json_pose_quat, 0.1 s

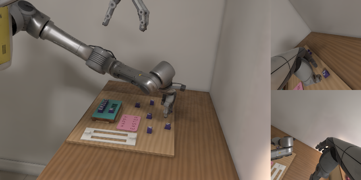R 630 5 1321, 0 0 -100, 100 0 0, 104, tips 9 -10 133, 25 112 135, 7 113 135, -11 113 131. L 769 293 926, -1 0 -100, -12 -99 1, 15, tips 15 -29 134, 16 -73 136, 7 -47 80, -11 -43 71. Base. Camera 901 -885 1431, -22 92 -33, 96 27 9
{"right": {"position": [0.630, 0.005, 1.321], "rotation": [0.000, -0.707, -0.707, 0.001], "gripper": 0.104, "thumb": [0.009, -0.010, 0.133], "index": [0.025, 0.112, 0.135], "middle": [0.007, 0.113, 0.135], "ring": [-0.011, 0.113, 0.131]}, "left": {"position": [0.769, 0.293, 0.926], "rotation": [0.003, 0.998, -0.062, -0.005], "gripper": 0.015, "thumb": [0.015, -0.029, 0.134], "index": [0.016, -0.073, 0.136], "middle": [0.007, -0.047, 0.080], "ring": [-0.011, -0.043, 0.071]}, "base": [0.000, 0.000, 0.000]}

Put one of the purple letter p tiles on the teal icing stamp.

{"left": {"position": [0.778, 0.291, 0.910], "rotation": [0.000, 1.000, -0.018, -0.003], "thumb": [0.015, -0.028, 0.134], "index": [0.016, -0.072, 0.136], "ring": [-0.011, -0.044, 0.071]}}
